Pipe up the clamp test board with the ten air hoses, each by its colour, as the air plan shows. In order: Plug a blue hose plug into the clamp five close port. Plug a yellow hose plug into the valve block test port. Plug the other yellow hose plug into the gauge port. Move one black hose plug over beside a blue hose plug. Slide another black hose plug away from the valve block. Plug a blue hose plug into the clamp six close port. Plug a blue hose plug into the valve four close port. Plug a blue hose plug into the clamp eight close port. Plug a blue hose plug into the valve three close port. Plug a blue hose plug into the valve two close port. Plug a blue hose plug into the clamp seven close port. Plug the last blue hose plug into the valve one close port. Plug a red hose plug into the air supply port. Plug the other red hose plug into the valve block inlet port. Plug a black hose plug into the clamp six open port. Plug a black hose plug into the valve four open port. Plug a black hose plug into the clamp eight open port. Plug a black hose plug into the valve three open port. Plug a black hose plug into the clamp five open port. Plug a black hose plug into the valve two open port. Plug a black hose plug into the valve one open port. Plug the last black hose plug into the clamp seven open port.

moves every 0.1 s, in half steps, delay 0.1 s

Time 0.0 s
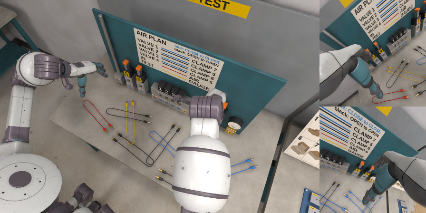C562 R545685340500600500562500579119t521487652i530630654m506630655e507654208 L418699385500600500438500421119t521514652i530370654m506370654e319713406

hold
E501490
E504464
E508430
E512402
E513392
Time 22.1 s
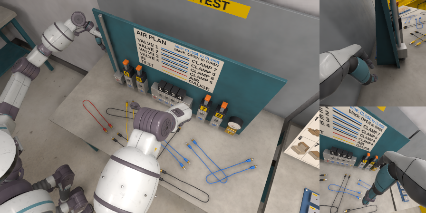C562 R512684326500600500578500562083t521486652i522625654m508554593e445654207 L410753491513598485401514507012t522465654i523419655m509446593e292741444

L498500493500496500500 B496518490
L499500492500496500500 B496518490
L497500490 B496518490
L497500490500496500500 B496518490
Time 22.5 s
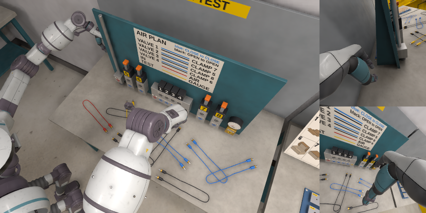C562 R508685325500600500580500560083t521486652i522625654m508554593e437654207 L410753491513598485401514507012t522465654i523419655m509446593e289741449

L498500493 B496518490
L498500493498496499500 B496517490
L499500492498496499500 B496517491
L497500490500496500500 B496517491
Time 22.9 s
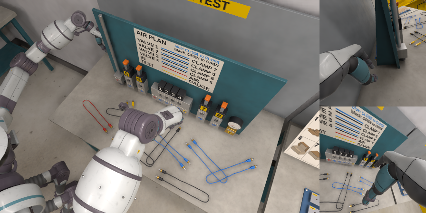C562 R503685324500600500582500558083t521486652i522625654m508554593e430654208 L410753491513598484401515507012t522465654i523419655m509446593e285741454

L499500492500496500500 B497517491
L499500492500496500500 B497516491
L499500494 B496516491
L497500493500498500500 B496515491
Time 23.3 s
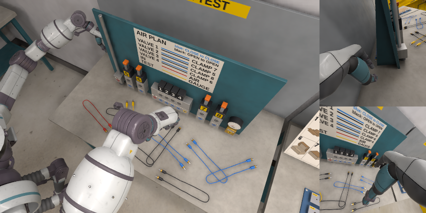C562 R500685323500600500583500556083t521486652i522625654m508554593e423654210 L411754492513598485401514507012t522465654i523419655m509446593e283741459

L496500492500496500500 B496515492
L497498493 B497515492
L500500493500496500500 B497515492
L500500493 B497514492
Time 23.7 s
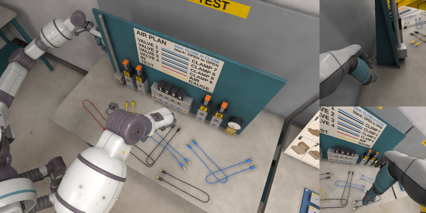C562 R496684322500600500584500554083t521486652i522625654m508554593e417654211 L410753491513598485401514507012t522465654i523419655m509446593e281742463

L500502493500498500500 B497513493
L497500493500498500500 B497513493
L497500493500496500500 B497513493
L499500494 B497512493
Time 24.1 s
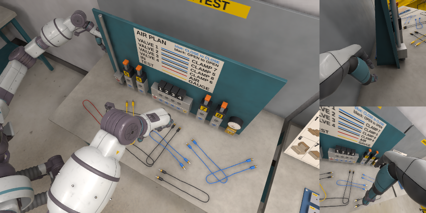C562 R493685322500600500585500552083t521486652i522625654m508554593e411654212 L410753491513598485401514507012t522465654i523419655m509446593e279742467

L499500495500498500500 B497511494
L499500495500498500500 B498511494
L499500495 B498511494
L499500497500498500500 B498510494
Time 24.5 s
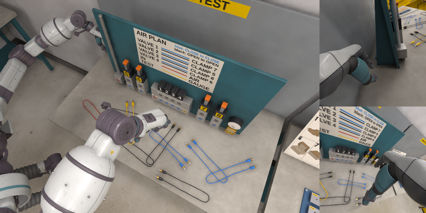C562 R490685321500600500586500550083t521486652i522625654m508554593e407654213 L410753491513598485401514507012t522465654i523419655m509446593e278742470

L499502497500498500500 B498509495
L499500495500498500500 B498509495
L500500493500498500500 B498509495
B498508496
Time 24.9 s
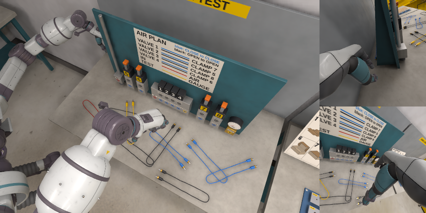C562 R488685321500600500587500549083t521486652i522625654m508554593e403654214 L411753491513598485401514507012t522465654i523419655m509446593e277742473

L499500497500498500500 B498507496
L499500497e493492501 B498506496
L500500496 B499506496
L499498497500498500500 B499505497
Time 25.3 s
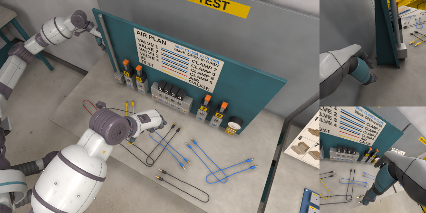C562 R486684321500600500588500548083t521486652i522625654m508554593e400654215 L411753491513598485401514507012t522465654i523419655m509446593e276741475

L499500497 B499505498
B499504498
B499503498
B499503498
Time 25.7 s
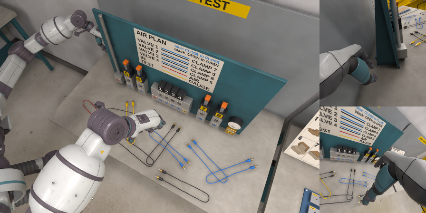C562 R485685321500600500588500548083t521486652i522625654m508554593e399654215 L411754491513598485401514507012t522465654i523419655m509446593e276741477

hold
L498500499
hold
hold
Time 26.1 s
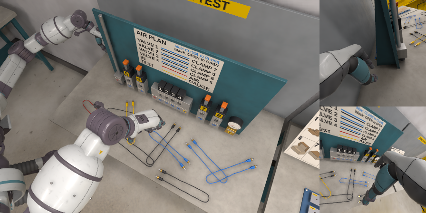C562 R485685321500600500588500547083t521486652i522625654m508554593e398654215 L410754491513598485401514507012t522465654i523419655m509446593e275741477

hold
hold
L498500499 B500501499
B500503498
L497500496500498500500 B500505497
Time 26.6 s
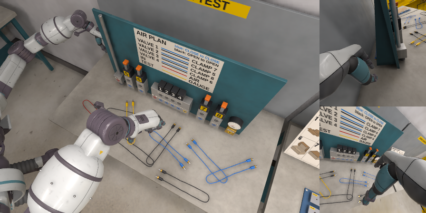C562 R485685320500600500588500547083t521486652i522625654m508554593e398654215 L411753491513598485401514507012t522465654i523419655m509446593e275741477

L497500496 B500506497
L495502497500498500500 B500508496
L494500494 B500509495
L495500493500498500500 B499511494
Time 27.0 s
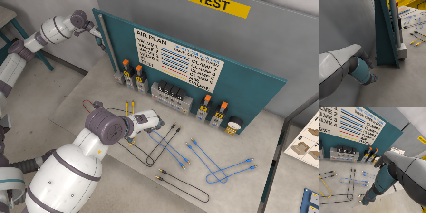C562 R484685321500600500589500546083t521486652i522625654m508554593e395654216 L410753491513598485401514507012t522465654i523419655m509446593e274741480

L493500492500498500500 B499512493
L493500492500496500500 B499513492
L491500491 B500513492
L493502492500496500500 B500514491
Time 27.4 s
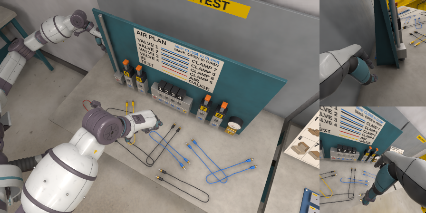C562 R482684320500600500589500545083t521486652i522625654m508554593e391654218 L410753491513598485401514507012t522465654i523419655m509446593e273741484

L491500491500496500500 B500516491
L492500489 B500517490
L489498490500496500500 B500517490
L490500489 B499517490
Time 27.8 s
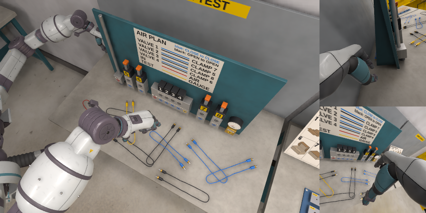C562 R479685321500600500591500542083t521486652i522625654m508554593e386654221 L411753491513598485401514508012t522465654i523419655m509446593e272740490

L490500489500496500500 B499518490
L490500489500496500500 B500518489
L490500489500496500500 B500518489
L492502488498496499500 B500517489
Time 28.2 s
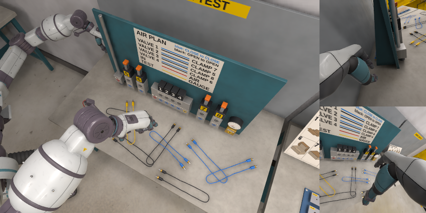C562 R476684320500600500592500539083t521486652i522625654m508554593e380654224 L411753491513598485401514507012t522465654i523419655m509446593e271740497

L492500488500496500500 B499517490
L491498490500496500500 B499517490
L491498490500496500500 B499517491
L490502492 B500516491
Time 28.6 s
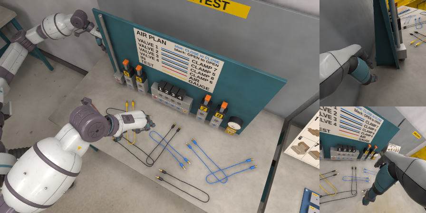C562 R473685320500600500593500537083t521486652i522625654m508554593e374654226 L411753490513598485401514508012t522465654i523419655m509446593e271740503

L492502493500496500500 B500515491
L493502491 B500513491
L493500489 B500512492
L493498491500498500500 B500511494
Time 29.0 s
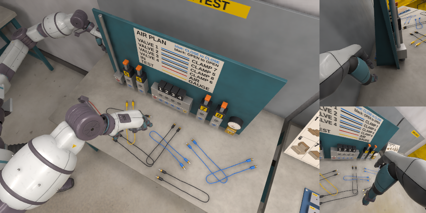C562 R471685321500600500594500534083t521486652i522625654m508554593e369654229 L411754490513598485401514508012t522465654i523419655m509446593e271740508

L494498493 B500511494
L495500496500498500500 B499509495
L497500497500498500500 B499508495
L498500495 B500506497
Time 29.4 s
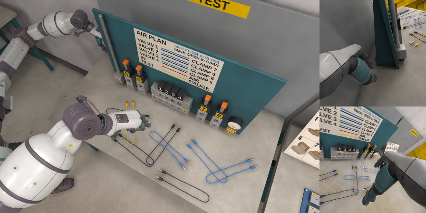C562 R469685321500600500594500533083t521486652i522625654m508554593e366654231 L411754490513598485401514508012t522465654i523419655m509446593e271739511

L498498495500498500500 B500504497
B500503498
hold
hold
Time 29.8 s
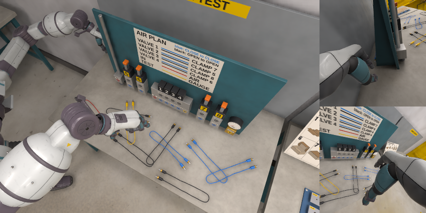C562 R469685321500600500595500532083t521486652i522625654m508554593e365654231 L411753490513598485401514507012t522465654i523419655m509446593e271739512

hold
hold
hold
Lt500504500i500494501m500500503
Lt499518503i499479503m499495524
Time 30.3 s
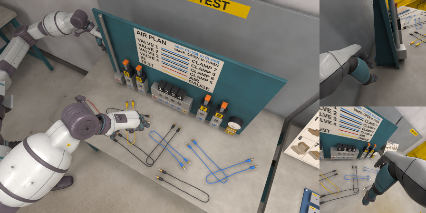C562 R469685321500600500595500532083t521486652i522625654m508554593e365654231 L411753490513598485401514508013t522465654i523418655m509446594e271739512

Lt500533501i502464501m497469550
Lt501537499i505461497m497440554
Lt501532496i507473496m499431534
Lm501461510
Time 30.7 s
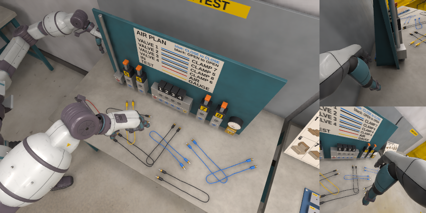C562 R469685321500600500595500532083t521486652i522625654m508554593e365654231 L411753490513598485401514508102t522505654i527375655m505391654e271739512

Lm500479500
Li501499500
hold
L501502503502502501500m500498500
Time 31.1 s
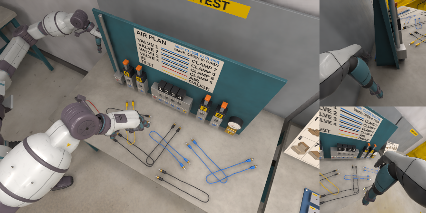C562 R469685321500600500595500532083t521486652i522625654m508554593e365654231 L411753490513598485401514508119t522513652i530371654m506371654e271739512

L506508508506506502500
L511514517511510506500
L516522522516516510500
L519524525520518511500
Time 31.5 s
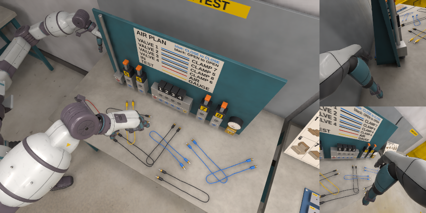C562 R469685321500600500595500532083t521486652i522625654m508554593e365654232 L413756493509599491402510515119t522513652i530371654m506370655e276740512

L519526524520520509500
L519524525520520509500
L517526525520520509500
L518526523522518510500
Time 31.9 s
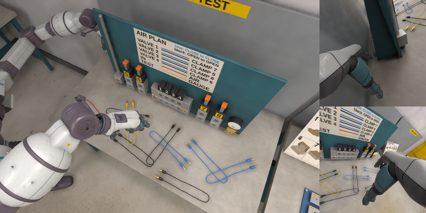C562 R469685321500600500595500532083t521486652i522625654m508554593e365654232 L416761499502600504405501530119t522513652i530371654m506370655e284741511

L516530522522518510500
L516526522520518509500
L513522524518516508500
L510516520514514507500
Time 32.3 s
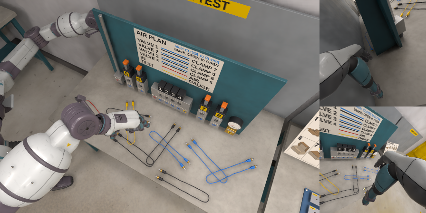C562 R469685321500600500595500532083t521486652i522625654m508554593e365654232 L419767504497598518409490541119t522513652i530371654m506370655e291741509

L508512513513510506500
L505508510509506505500
L503504503504504501500
hold
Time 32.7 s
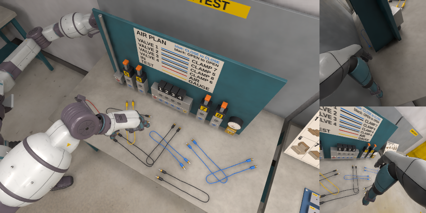C562 R469685321500600500595500532083t521486652i522625654m508554593e365654232 L420769507495597524412484545119t522513652i530371654m506370655e294741508

hold
hold
L510504495
L521506488
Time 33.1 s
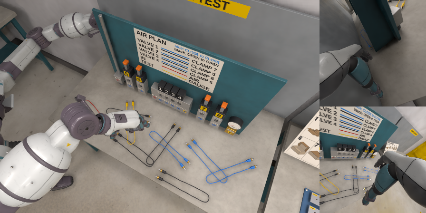C562 R469684321500600500595500532083t521486652i522625654m508554593e365654232 L421769507495597524412485545119t522513652i530371654m506370655e295741508

L530510481e526498492
L535512478
L538512477
L538512477
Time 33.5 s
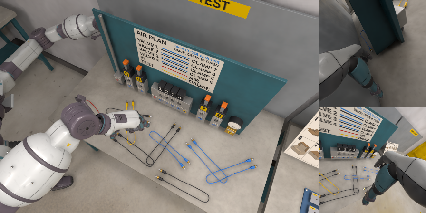C562 R469685321500600500595500532083t521486652i522625654m508554593e365653231 L428771502495597524412484545119t522513652i530371654m506370655e301742506

L537510479
L535508478
L535506478501498498500
L533506478
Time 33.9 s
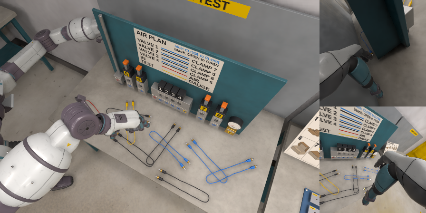C562 R469685321500600500595500532083t521486652i522625654m508554593e365653231 L435773498495597524412485545119t522513652i530371654m506370655e308743503

L533506478503500499500
L533506478
L536506476
L536508474e532496486
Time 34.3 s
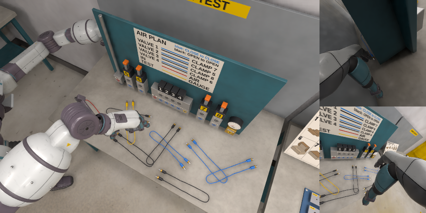C562 R469685321500600500595500532083t521486652i522625654m508554593e365653231 L442774493495597525412484545119t522513652i530371654m506370655e314743500

L536510474
L536510474
L531508477
L525508481
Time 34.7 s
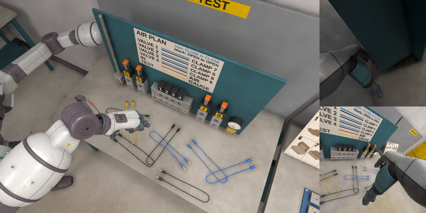C562 R469685321500600500595500532083t521486652i522625654m508554593e365654232 L449776488495597524412484545119t522513652i530371654m506370655e321743497

L520506486
L515506488
hold
hold
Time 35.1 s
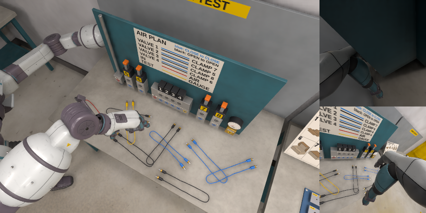C562 R469685321500600500595500532083t521486652i522625654m508554593e365654232 L452777486495597525412484545119t522513652i530371654m506370655e324744495

L500500500
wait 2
L500504500
L500508500
L499512502
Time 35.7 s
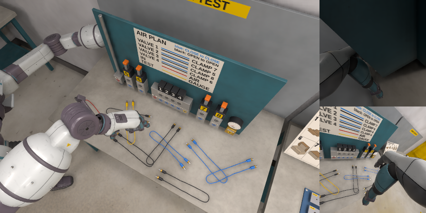C562 R469685321500600500595500532083t521486652i522625654m508554593e365654231 L452778486496597525412485545119t522513652i530371654m506370655e324744495

L502512501498500499500
L504512501
L504510501
L502508501500502500500
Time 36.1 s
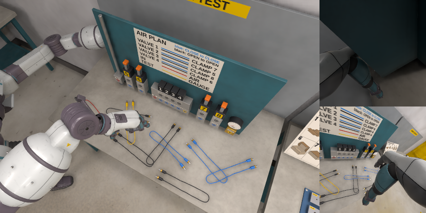C562 R469685321500600500595500532083t521486652i522625654m508554593e365654231 L453780486496597524412485545119t522513652i530371654m506370655e324745495

L503504499
hold
L500500500
hold
